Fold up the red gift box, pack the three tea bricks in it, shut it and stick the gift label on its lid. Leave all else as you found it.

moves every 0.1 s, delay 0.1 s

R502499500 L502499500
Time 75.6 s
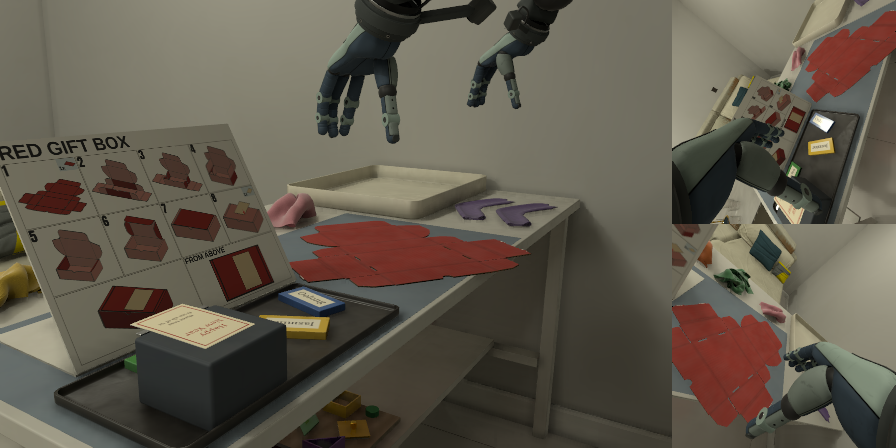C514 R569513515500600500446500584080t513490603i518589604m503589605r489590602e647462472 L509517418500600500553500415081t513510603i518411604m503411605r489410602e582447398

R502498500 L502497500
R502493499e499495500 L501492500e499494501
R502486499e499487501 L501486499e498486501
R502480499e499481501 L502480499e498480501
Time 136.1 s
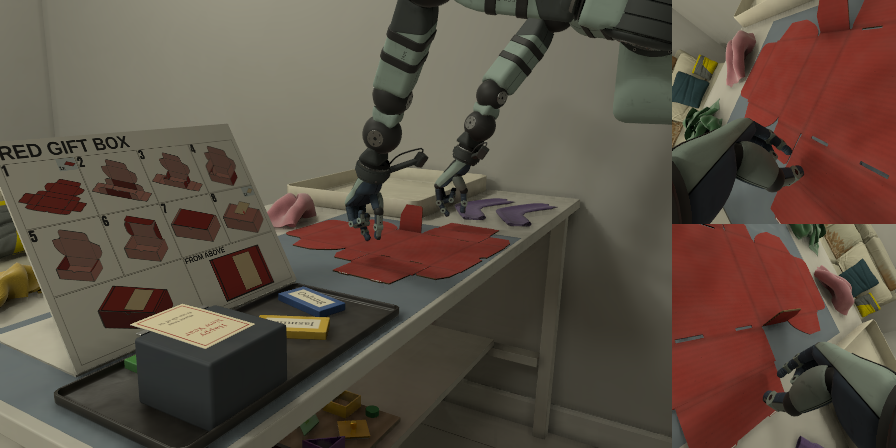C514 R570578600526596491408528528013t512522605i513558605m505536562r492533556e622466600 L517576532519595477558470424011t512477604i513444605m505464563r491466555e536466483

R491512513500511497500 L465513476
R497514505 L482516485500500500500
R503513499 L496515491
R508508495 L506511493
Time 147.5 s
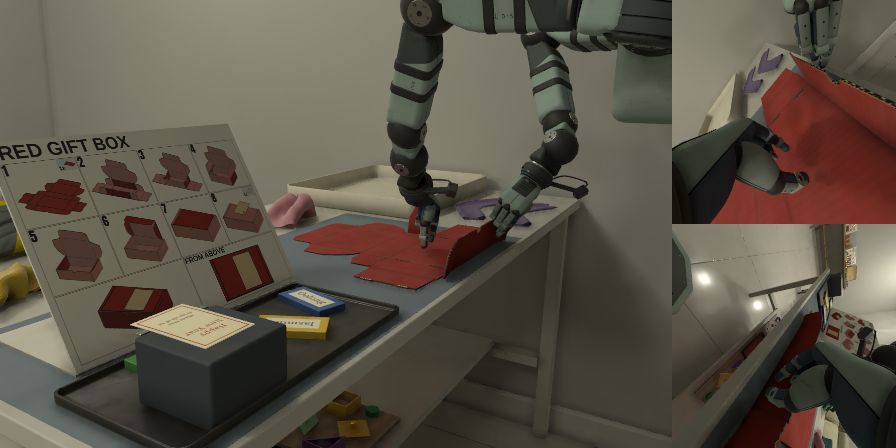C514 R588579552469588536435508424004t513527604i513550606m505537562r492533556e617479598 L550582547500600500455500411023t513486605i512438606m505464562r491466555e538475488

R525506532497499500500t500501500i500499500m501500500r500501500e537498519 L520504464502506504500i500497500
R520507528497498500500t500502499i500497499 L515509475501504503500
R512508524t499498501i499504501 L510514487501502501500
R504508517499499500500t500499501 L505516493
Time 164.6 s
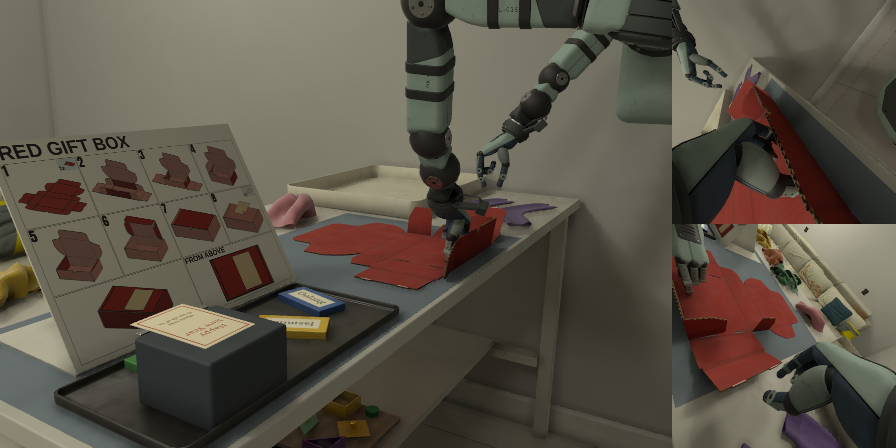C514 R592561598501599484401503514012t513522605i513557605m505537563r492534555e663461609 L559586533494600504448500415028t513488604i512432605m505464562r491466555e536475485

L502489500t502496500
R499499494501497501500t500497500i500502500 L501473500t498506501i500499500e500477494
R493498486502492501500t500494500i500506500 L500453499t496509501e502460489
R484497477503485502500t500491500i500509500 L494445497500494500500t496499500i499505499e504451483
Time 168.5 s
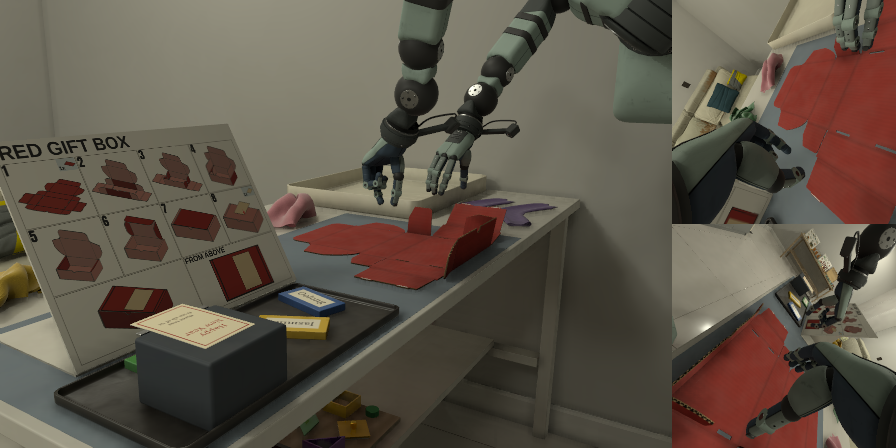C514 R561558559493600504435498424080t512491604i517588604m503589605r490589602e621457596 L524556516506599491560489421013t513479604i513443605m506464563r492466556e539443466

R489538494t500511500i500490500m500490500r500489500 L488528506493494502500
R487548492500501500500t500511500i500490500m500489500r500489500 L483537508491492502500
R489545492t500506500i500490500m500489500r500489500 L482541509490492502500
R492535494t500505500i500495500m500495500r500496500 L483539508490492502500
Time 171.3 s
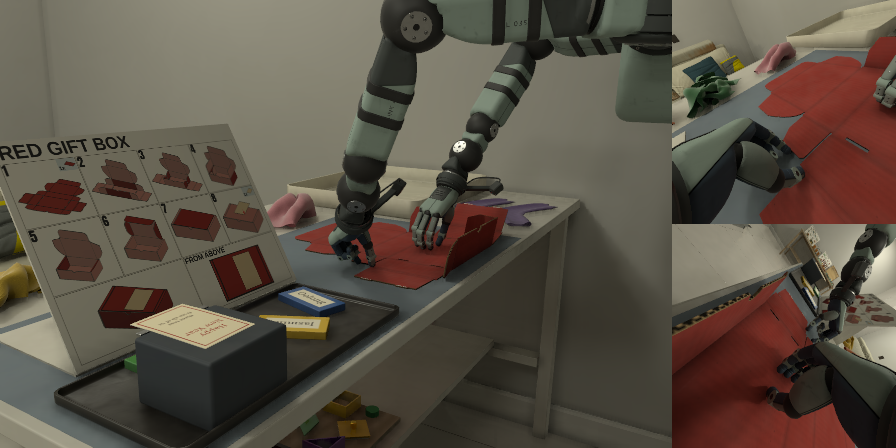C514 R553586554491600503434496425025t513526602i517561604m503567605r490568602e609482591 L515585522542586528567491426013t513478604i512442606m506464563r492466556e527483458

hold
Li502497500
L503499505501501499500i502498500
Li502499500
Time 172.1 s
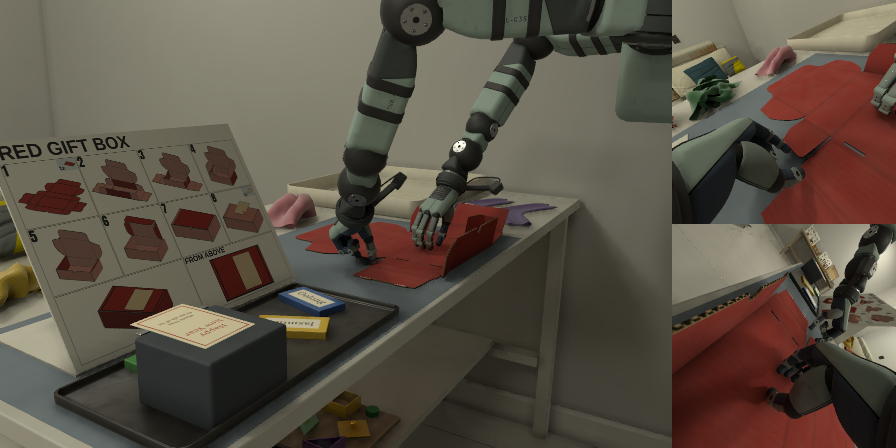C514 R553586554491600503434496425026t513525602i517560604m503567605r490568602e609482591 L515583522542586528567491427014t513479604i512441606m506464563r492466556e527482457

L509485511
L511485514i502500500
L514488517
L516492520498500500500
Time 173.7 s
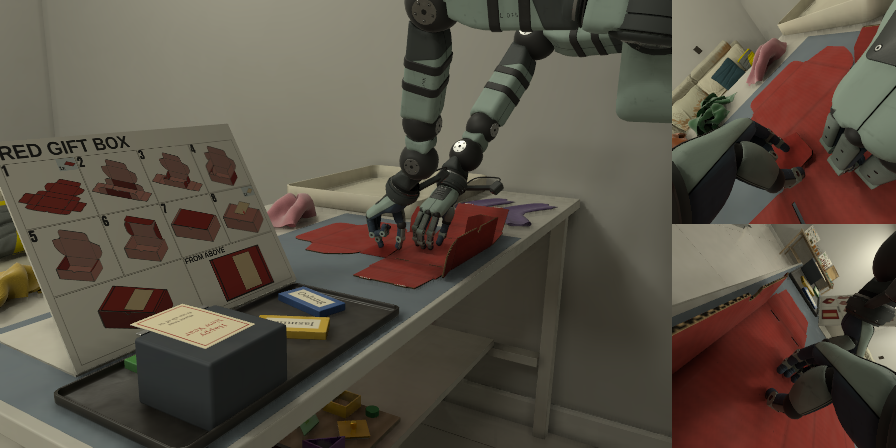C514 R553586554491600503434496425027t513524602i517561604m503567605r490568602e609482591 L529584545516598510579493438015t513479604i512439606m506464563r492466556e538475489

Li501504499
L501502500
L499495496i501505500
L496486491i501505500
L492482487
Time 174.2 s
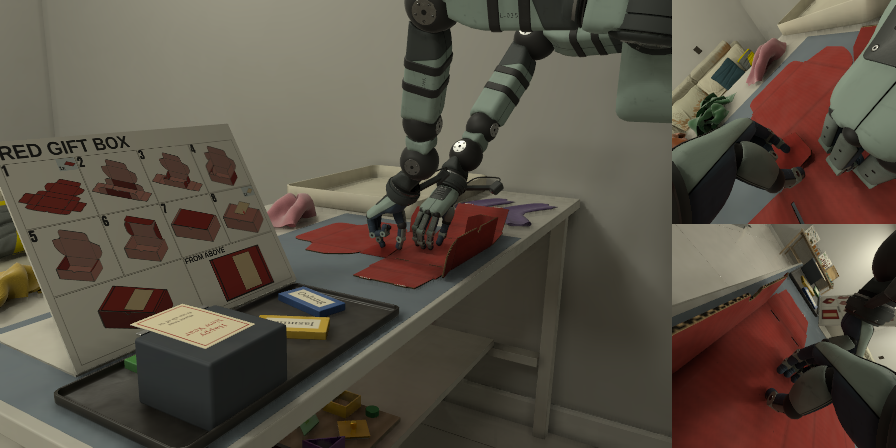C514 R553586554491600503434496425027t513524602i517561604m503567605r490568602e609482591 L529583545516598509578493438014t513479604i513442605m506464563r492466556e538475488

L490485484
L487490482504500497500i499500500
L486494480508500493500i500499500
L486499481509503491500
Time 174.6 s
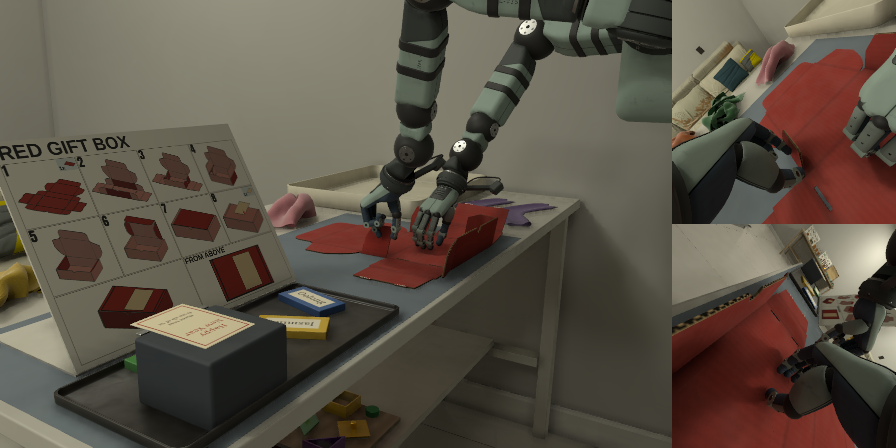C514 R553586554491600503434496425027t513524602i517561604m503567605r490568602e609482591 L526577540517598510578493438012t513479604i513445605m506464563r492466556e535468481

L487502483508505491500i500499500
L492502490505504494500
L497501497
hold
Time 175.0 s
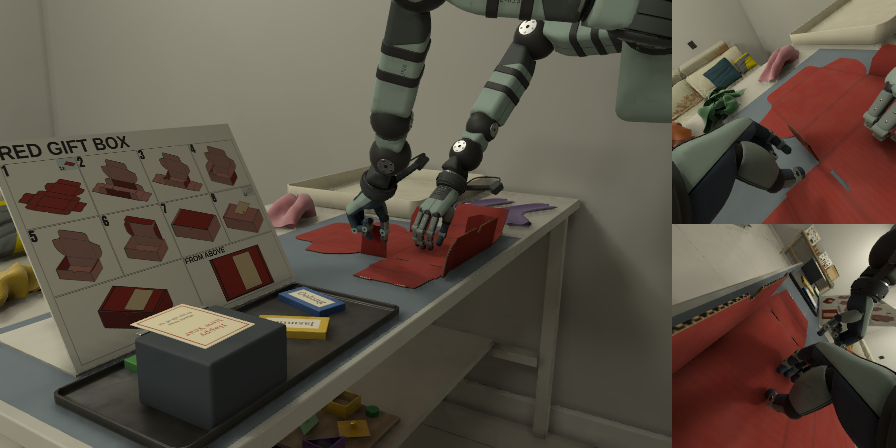C514 R553586554491600503434497425027t513524602i517561604m503567605r490568602e609482591 L521576532529593521574491434013t513479604i513444605m506464563r492466556e530470469

hold
hold
hold
hold
L499501502
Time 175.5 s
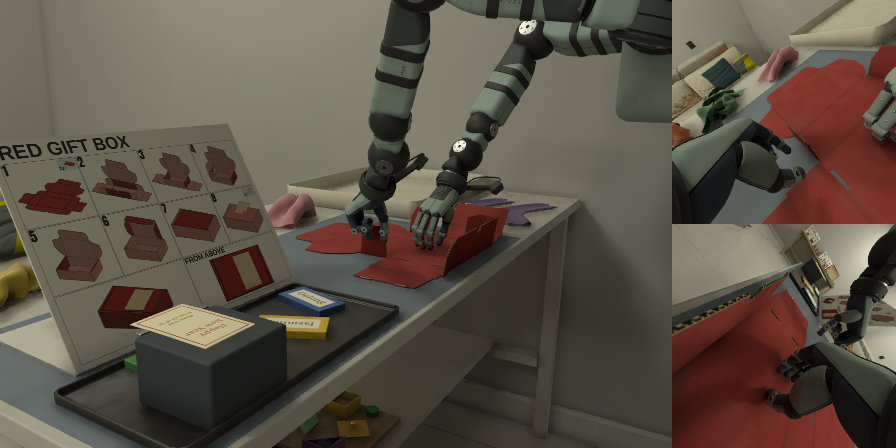C514 R553586554491600503434496425027t513524602i517561604m503567605r490568602e609482591 L521576532530593521574491433013t513479604i513443605m506464563r492466556e530470469

hold
hold
hold
L497495503497507505500t500504500i500496500
L495489506493515510500t500507500i500493500
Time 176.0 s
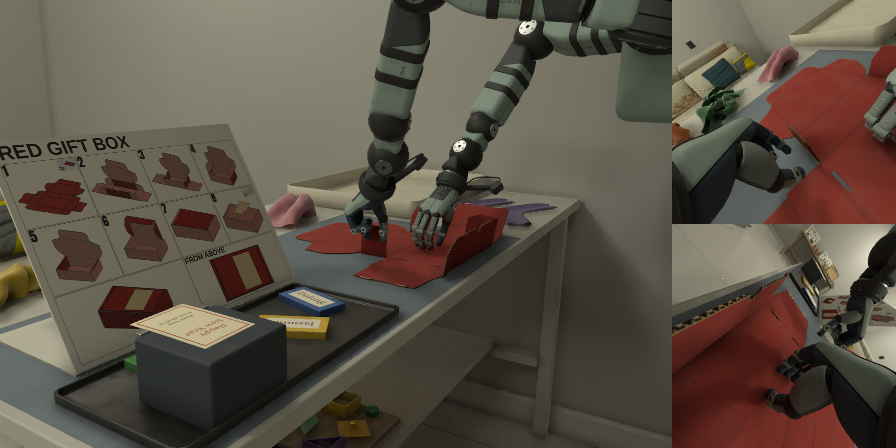C514 R553586554491600503434496425027t513524602i517561604m503567605r490568602e609482591 L521577532530593521574491433013t513479604i513443605m506464563r492466556e530471469

L492483509490522515500t500506500
L491481510489527518500e512479520
L493483511491532517500
L496489511495535513500
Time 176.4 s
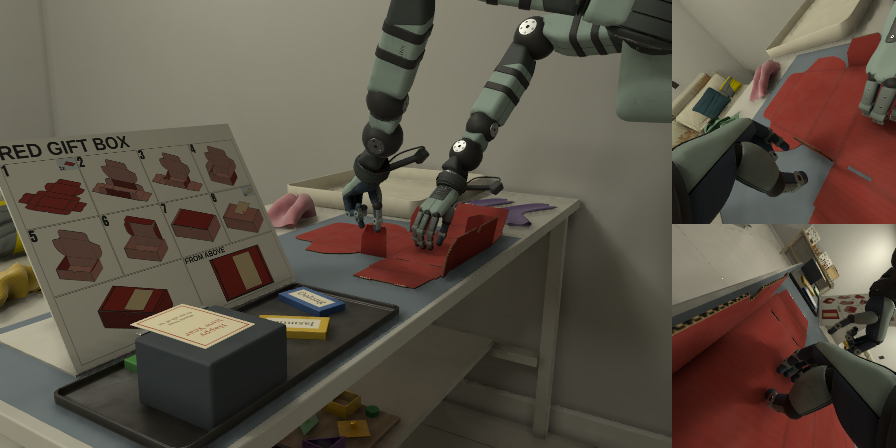C514 R553586554491600503434496425027t513524602i517561604m503567605r490568602e609482591 L517570534513599502552495415022t513485604i513437605m506464563r492466556e534463476

L500495512499537507500
L502499511502538503500
L504501511503538501500
L504501511503538501500
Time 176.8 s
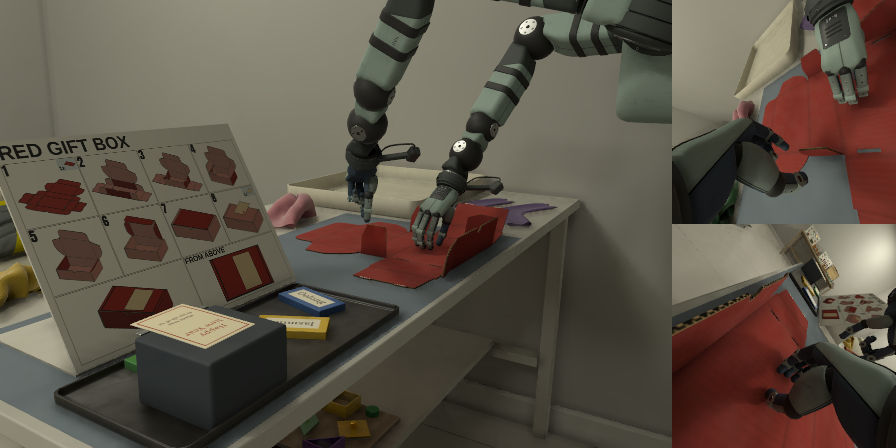C514 R553586554491600503434496425027t513524602i517561604m503567605r490568602e609482591 L516567538500600496509496400023t512485604i513437605m506464563r492466556e536463480

L503503510503535501500
L503508509503531501500t500497500i500501500
L503516505502519502500t500494500i500505500
L502523501501507502500
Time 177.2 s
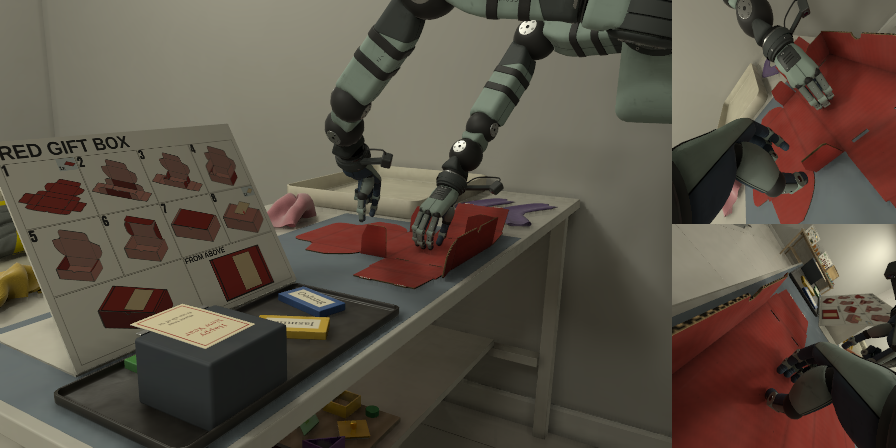C514 R553586554491600503434496425027t513524602i517561604m503567605r490568602e609482591 L517569543497600502452500412022t513485604i513437605m506464563r492466556e535473483

L501524500501501501500t500496500i500505500
L500520500501500501500t500496499i500504499m500500499
L500511501t501485496i502515496m500500498r500500498
L500504501t500501500i500501500m499500500r500500499
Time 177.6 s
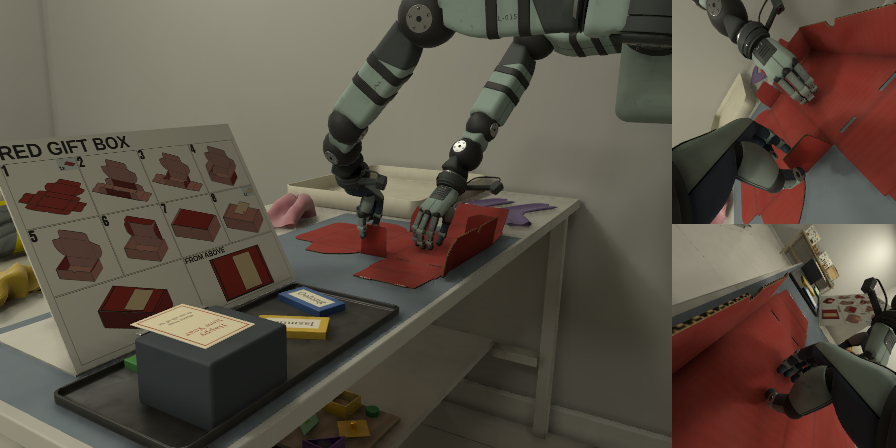C514 R553586554491600503434496425027t513524602i517561604m503567605r490568602e609482591 L518578543495600504446500416013t513479604i513442605m506464563r492466556e535482485

Lt501492498i501508498m500500499r500500499
Lt500507502i499493502m500500501r500500501
hold
hold
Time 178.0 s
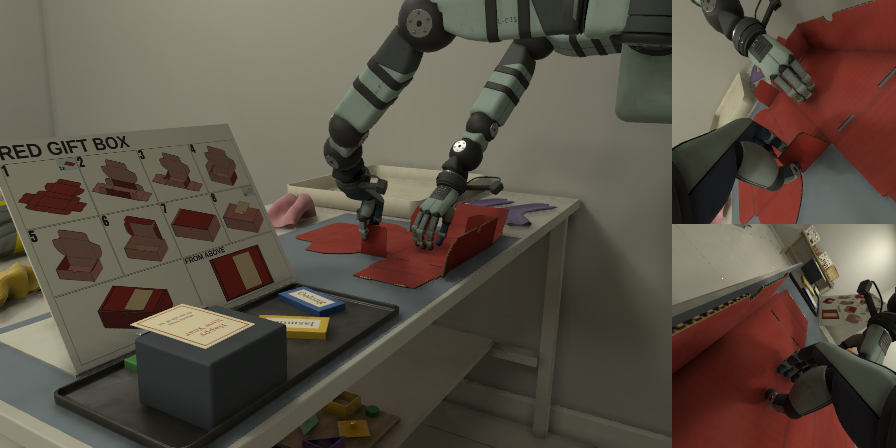C514 R553586554491600503434496425027t513524602i517561604m503567605r490568602e609482591 L518579543494600504446500416003t513472603i514450604m505464561r492466555e536483485

hold
Lt500496500i500503500
Lt500494500i500504500
Li500505500
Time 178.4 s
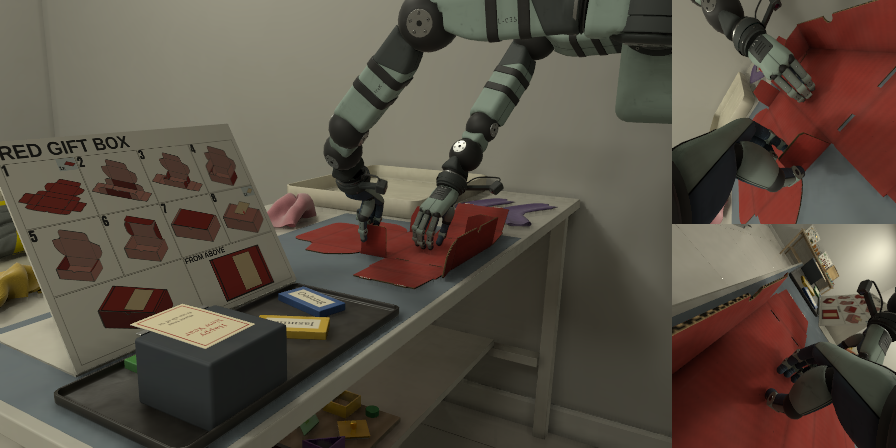C514 R553586554491600503434496425027t513524602i517561604m503567605r490568602e609482591 L518579543494600504446500416010t513476605i513445605m505464562r492466555e536482485

Lt500498500
Lt500491497i501510497m500500499r500500499
Lt500499500i500501500m500499500r500499500
Lt500494498i501506498m500500499r500500499
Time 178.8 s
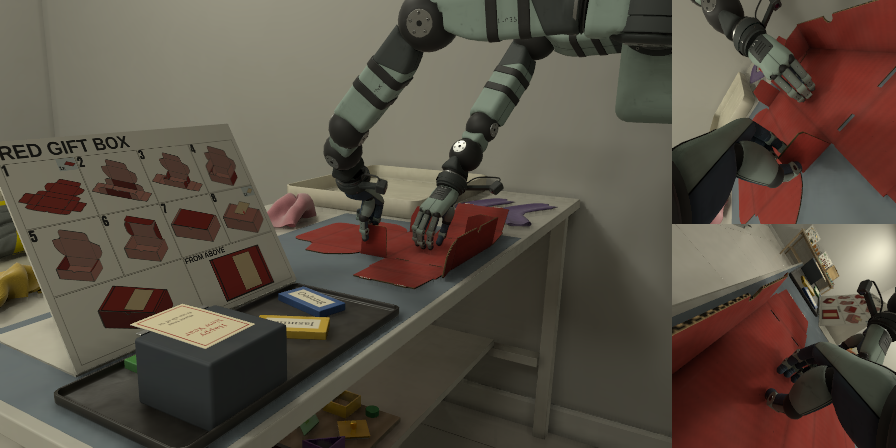C514 R553586554491600503434496425027t513524602i517561604m503567605r490568602e609482591 L518579543494600504446500416002t513471604i513450605m505464562r492466555e536482485

Lt501486495i502513495m500500498r500500498
Lt503477489i505522489m500500497
Lt505469481i507528481r500500498
Lm500500497r500500498
L500500500i507528480r500500498
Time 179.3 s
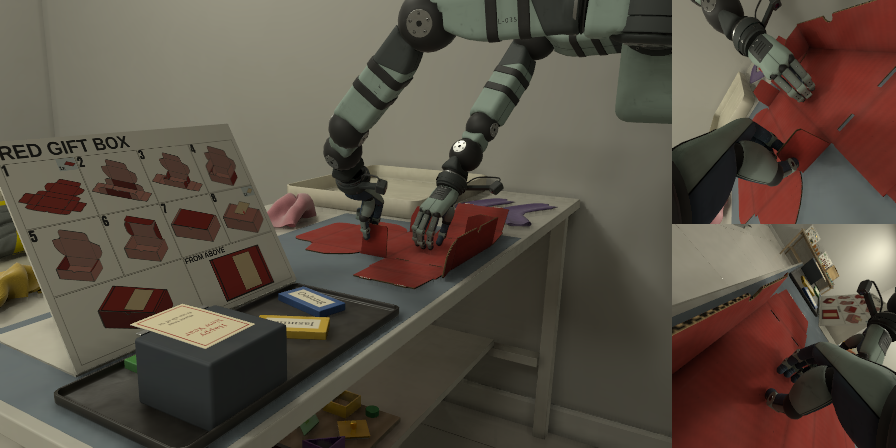C514 R553586554491600503434496425027t513524602i517561604m503567605r490568602e609482591 L518579543494600504446500416000t513465602i514456603m505463559r492466553e536483485

L501499499500500501500i507529480m500500497r500500498
L502496498501500501500r500500498
L505494497502500503500m500500497r500500498
L507493496503500504500
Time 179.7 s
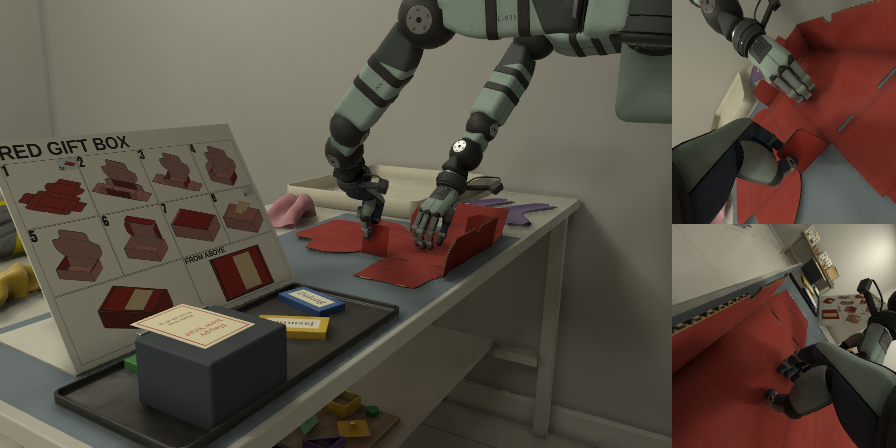C514 R553586554491600503434496425027t513524602i517561604m503567605r490568602e609482591 L518578543494600505446501416000t513465602i514456603m506463556r492466551e535481485

L510493494504500506500m500500498r500499498
L513493492505501507500
L517494490505501507500
L519497488505500507500m500499499r500499499
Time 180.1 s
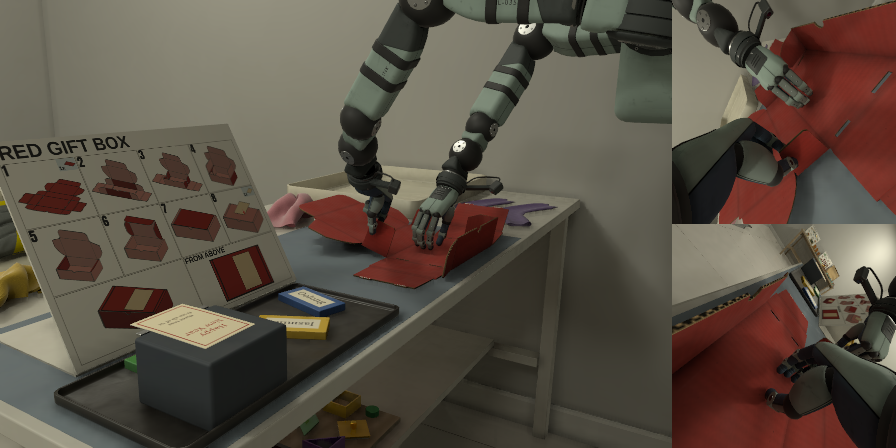C514 R553586554491600503434496425027t513524602i517561604m503567605r490568602e609482591 L521576541485598511446501416000t513465602i514456603m506463554r492465548e536472485

L520500487504500507500
L520503486504501507500e499494496
L520507487504501506500
L518511488503500505500
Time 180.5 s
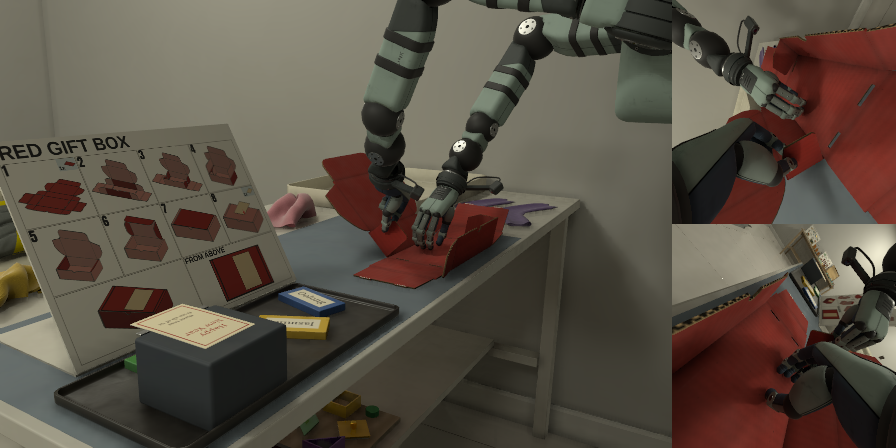C514 R553586554491600503434496425027t513524602i517561604m503567605r490568602e609482591 L528574536473594519446501416000t511465602i514456604m506462553r492464547e536466484

L516513490502500504500
L513514492502501504500
L508512494
L503509497
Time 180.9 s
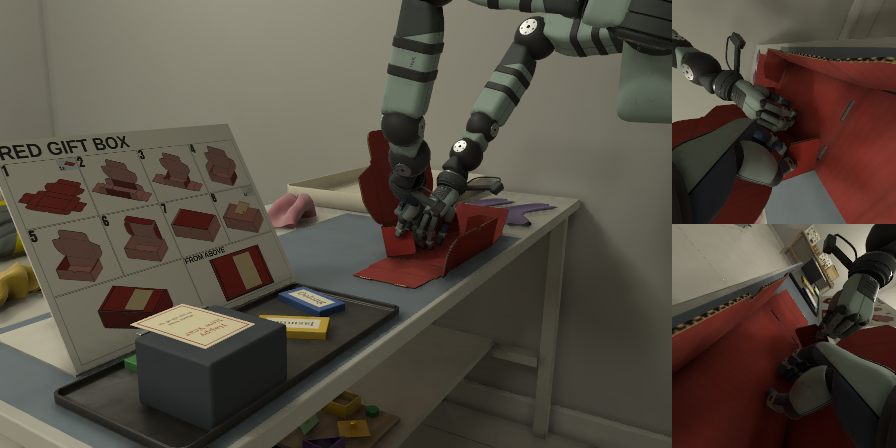C514 R553586554491600503434496425027t513524602i517561604m503567605r490568602e609482591 L533576533466591524446502416000t512465602i514456604m506462553r492464547e536468483

L500507499499500500500
hold
L500506500
hold
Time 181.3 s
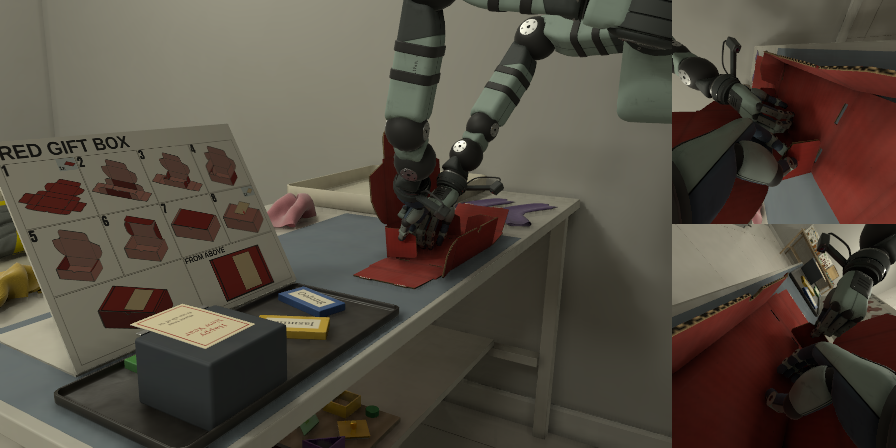C514 R553586554491600503434496425027t513524602i517561604m503567605r490568602e609482591 L534577532464590525446502416000t512465602i514456604m506462553r492464547e535468483

R505511503
R503502501
R501494500
R500489499e503492503 Lt507471482
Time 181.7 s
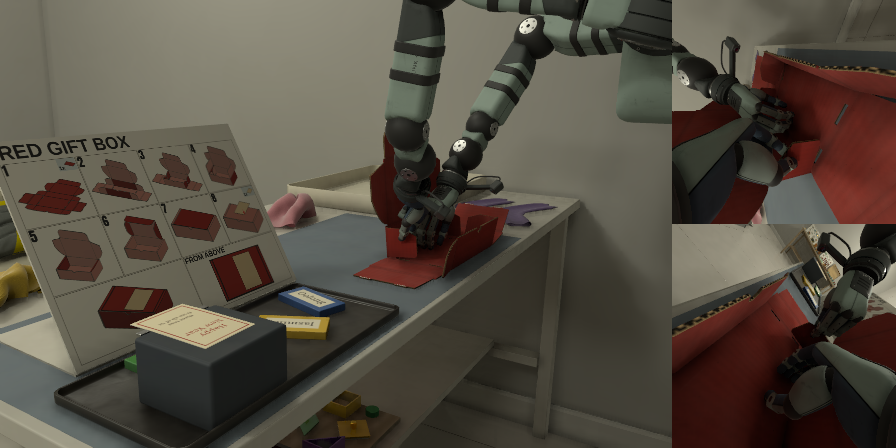C514 R553586555492600504434497425029t512522603i517562605m503567605r490568602e608481590 L534577532465590525446502416000t512464602i514456604m506462553r492464547e536468483

R504475501t501496500i501502500m500501500r500501500e508481507
R512458503500501500500t501493500i500506500m500505500r500505500
R521450509500507499500t500489500i500510500m500510500r500509500
R529456519500517496500t500489500i500510500m500510500r500510500
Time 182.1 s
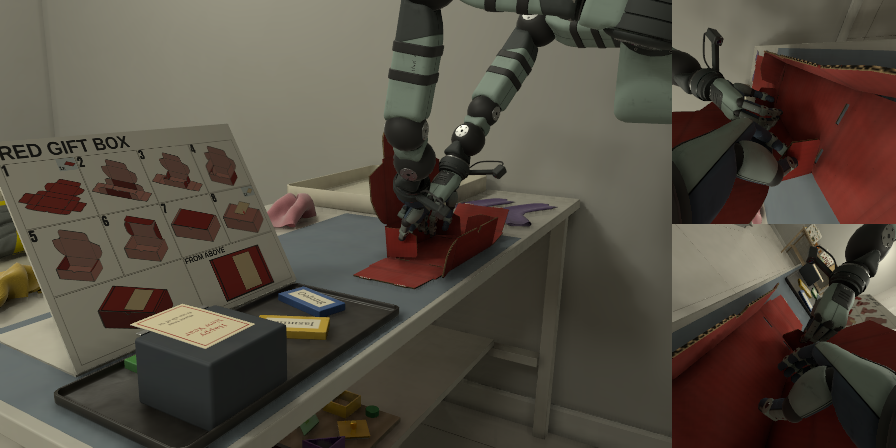C514 R556575555493600505434499425045t513511604i518569606m503568605r490569602e612472593 L534577532465590525446502416000t513464602i514456604m506462553r492464547e536468483

R534471528499527494500
R536485534499533493500
R536493537498536492500
R537496540497537492500e536492513
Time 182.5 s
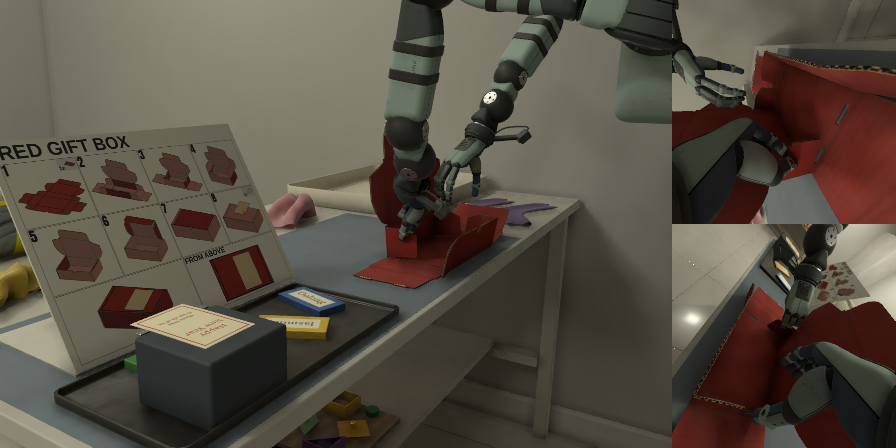C514 R568562564500600505415503448064t513501604i518578606m503578605r490579603e627458600 L534577532465590525446502416000t513464602i514456604m506462553r492464547e536468483

R537499542496536493500e540497514
R537504542493533495500
R538508544489529497500
R539511547487527499500
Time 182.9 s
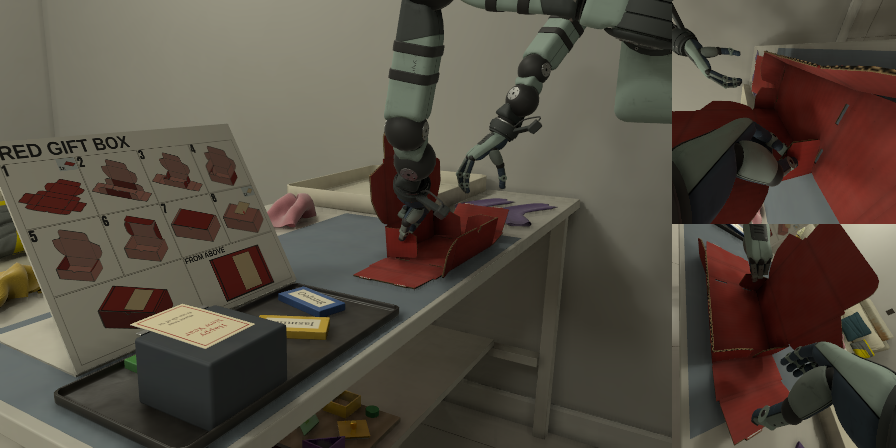C514 R584561581511599496401511498066t513500604i518578606m503578605r490579602e645456606 L534577532465590525446502416000t513464602i514456604m506462553r492464547e536468483

R535521540485522501500
R525536528485516504500
R512542513487509506500
R501537499490504506500
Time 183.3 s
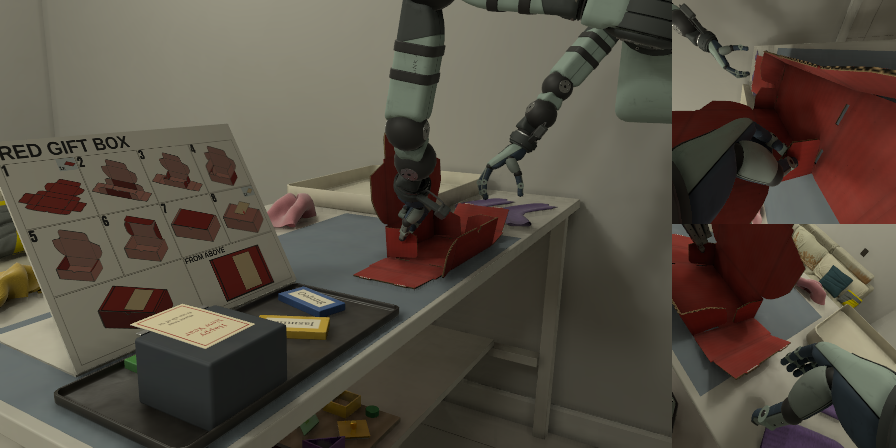C514 R600571599504595469407514533066t513500604i518578606m503578605r490579602e665466611 L535577532464590525446502416000t513465602i514456604m506462553r492464547e536468483

R493524489494501504500
R489511485496500503500
R490502488 Lt506472483i507530479
R495500493
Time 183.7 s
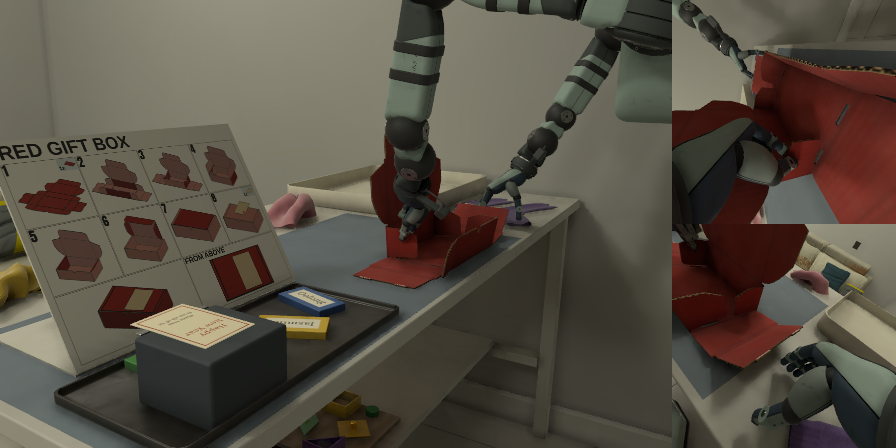C514 R598582596497591459407512534066t513500604i518578606m503578605r490579602e661477612 L534577533465590525446502416000t513464602i514456604m506462553r492464547e536468483

hold
hold
hold
hold
hold
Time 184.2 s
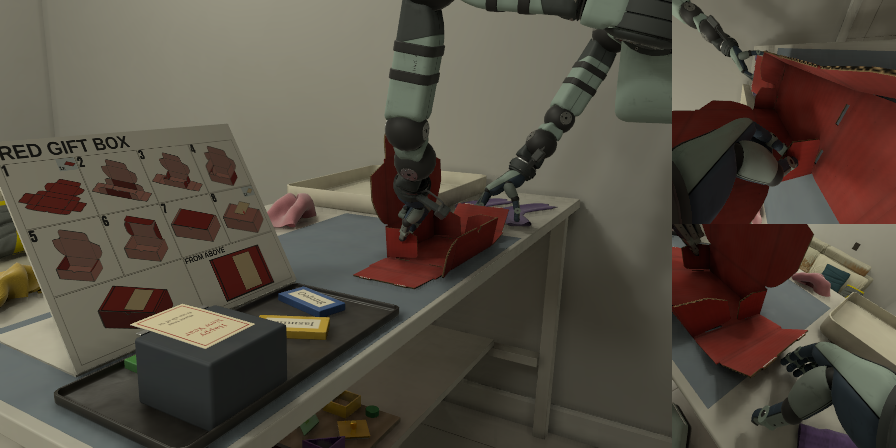C514 R597582595496591458407512534066t513500604i518578606m503578605r490579602e660477612 L534577533465590525446502416000t513465602i514456604m506462553r492464547e536468483

R499499499
hold
R499499499
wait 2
R496491494498500501500
R492482489497500502500e508493500
R490476485
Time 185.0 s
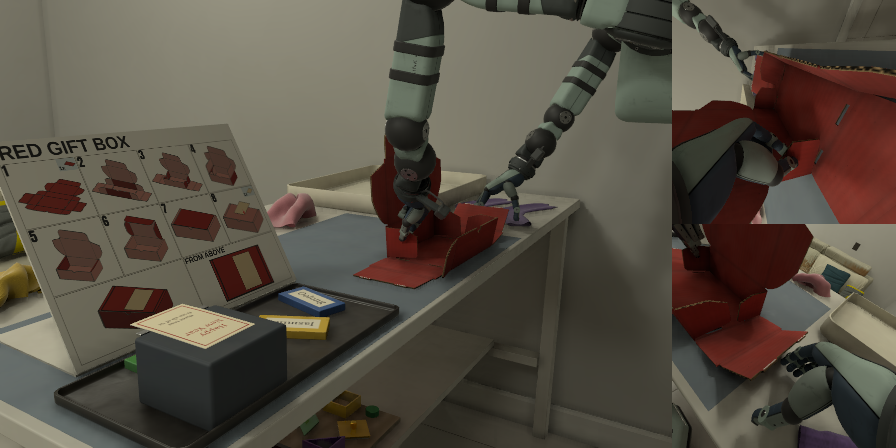C514 R596580594496590457407512534066t513500604i518578606m503578605r490579602e660476612 L535577533465590525446502416000t513465602i514456603m506462553r492464547e536468483

R489475483
R487476481502500499500
R485479479505500497500
R485483478507500495500
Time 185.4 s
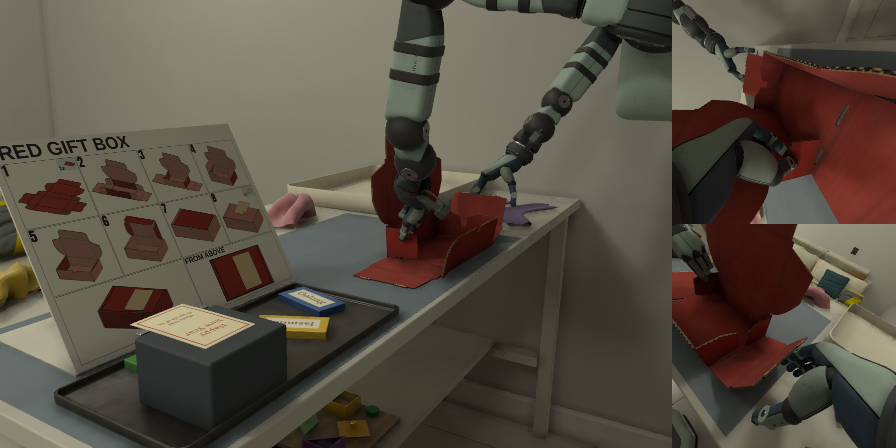C514 R591570587495590457407511534066t513500604i517578606m503578605r490579602e661471612 L535577532465590525446502416000t513465602i514456604m506462553r492464547e535468483

R486488478507499495500
R486491479506499496500
R486494480504500497500
R487498481503500498500i501501499
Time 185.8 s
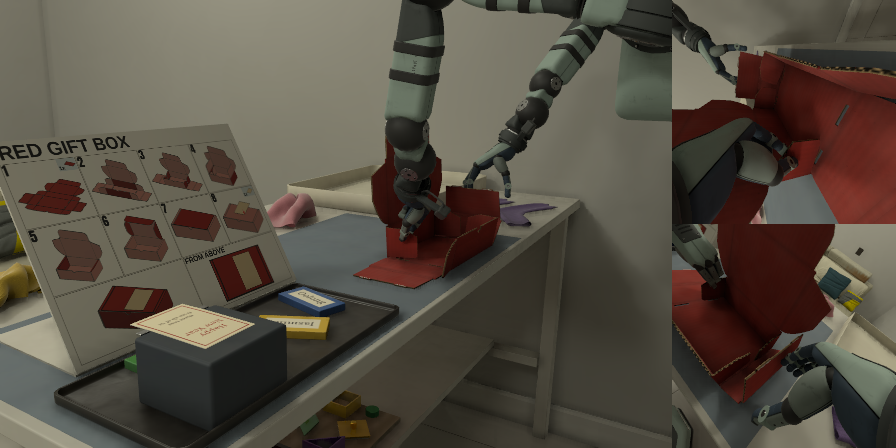C514 R586565579501594466407514535065t513500604i517578606m503578605r490579602e650464610 L535577532465590525446502416000t513465602i514456604m506462553r492464547e535468483

R490503484502500498500
R492504487i502502499
R494504489501499499500
R495503491502496499500i501501500
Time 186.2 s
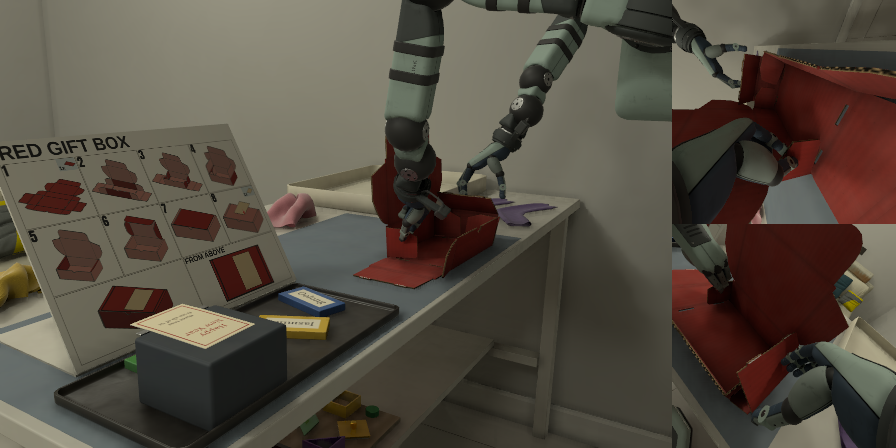C514 R581565573503595469408515536066t513500604i517578605m503578605r490579602e640462607 L535577532465590525446502416000t513465602i514456604m506462553r492464547e535468483

R495502493505492499500
R494501494509487497500i500500501
R493501495512482495500
R492501495514477493500
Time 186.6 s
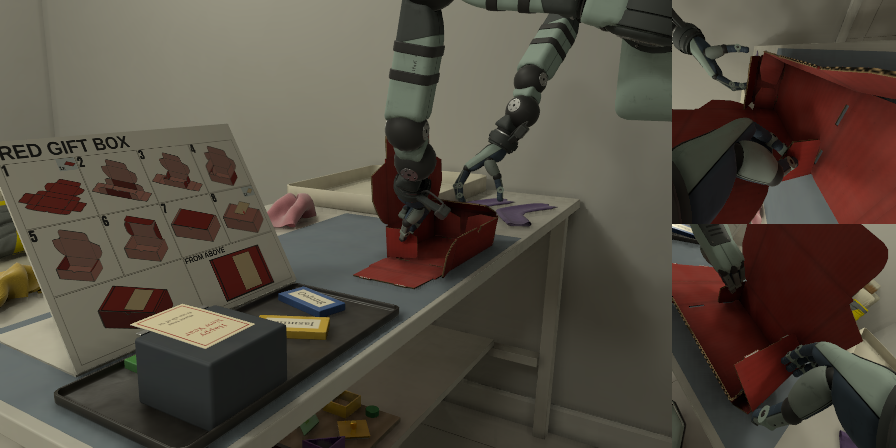C514 R579565570508597477405514527066t513500604i518580605m503578605r490579602e633461604 L535577532465590525446502416000t513465602i514456604m506462553r492464547e535468483

R492501496515473493500
R492503499510469495500
R493505502504465498500i500499500 Lt507472484i508530478
R493508503499463503500e505511506
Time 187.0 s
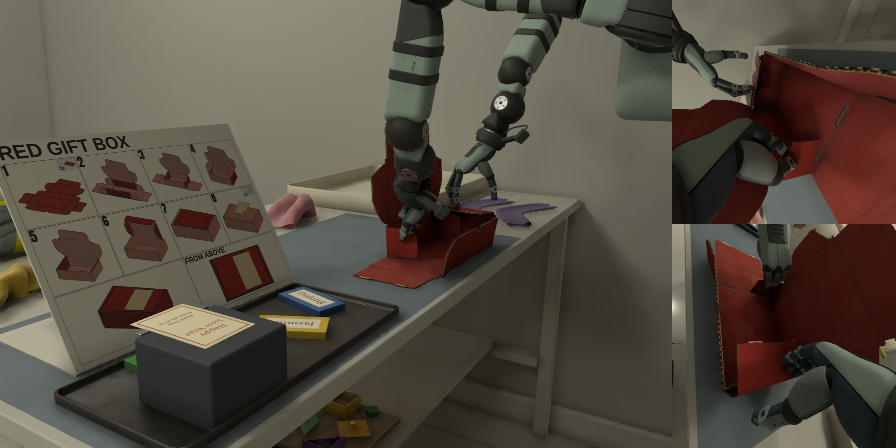C514 R576566569520598501402520492066t513500604i518580605m503578605r490579602e622456597 L534577532465590525446502416000t513465602i514456604m506462553r492464547e535468483

R492511504497463507500t500502500i500498500m500498500r500499500
R490513503495464508500t500505500i500495500m500497501r500496500
R489513502495468507500t500511501i500494501m500498501
R493509500496481504500t501523498i499487500m500494500r500497500
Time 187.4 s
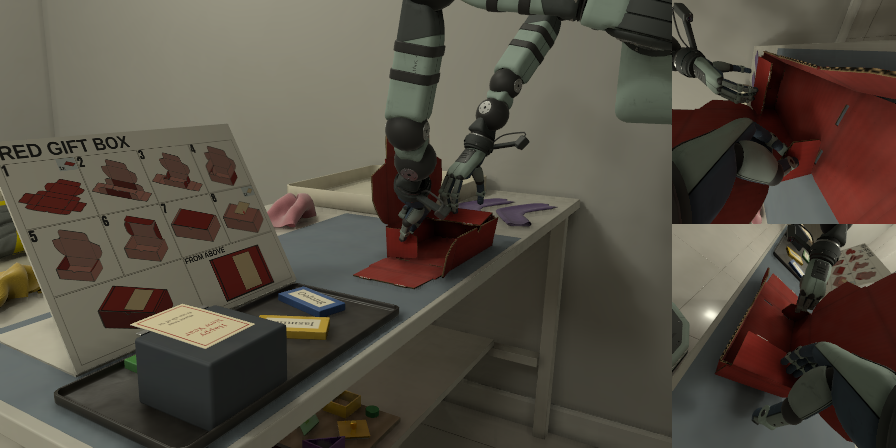C514 R572569571509599507420512441061t513502604i518577605m503574604r490578602e623462599 L535577533465590525446502416000t514465602i514456603m506462553r492464547e536468483

R498505500498493501500t499500500i500499500m500501501
Rt500493500m500503501
Rm501505501
Rt500495500m501504501
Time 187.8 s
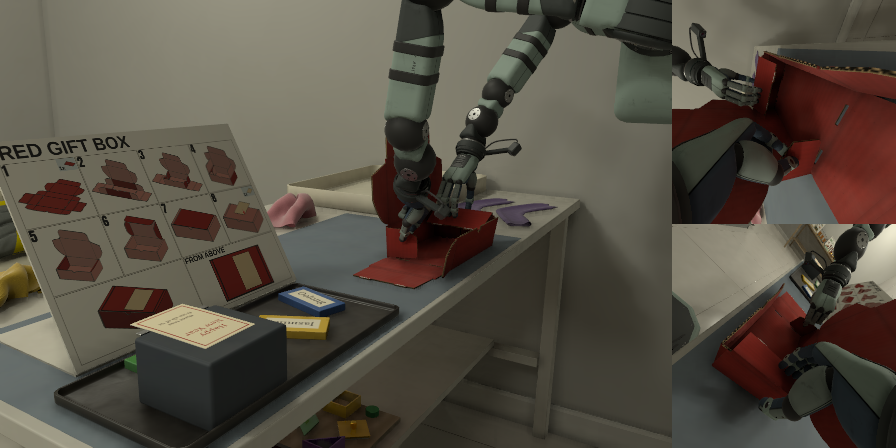C514 R569572571504600505431506427050t512509605i518572606m503572605r490575602e622465599 L535577532465590525446502416000t514465602i514456603m506462553r492464547e536468483

hold
R502504499499498501500t500498500i500502500m500503501r500501500
R507513496497491503500m500503500
R510520495495487504500t500502500i500498500m500498500r500498500
